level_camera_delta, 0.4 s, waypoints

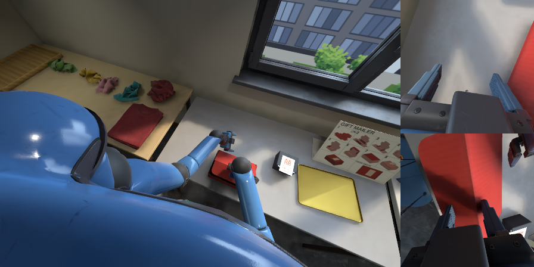R 185 802 263, 10 97 22, 40 -24 88, 52. L 212 872 478, 57 78 26, -18 43 -89, 94. Base. Camera 1746, 0 85 53, 100 0 0

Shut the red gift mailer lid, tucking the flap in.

R500501500500500500499 L546515484500517499500 B500500500
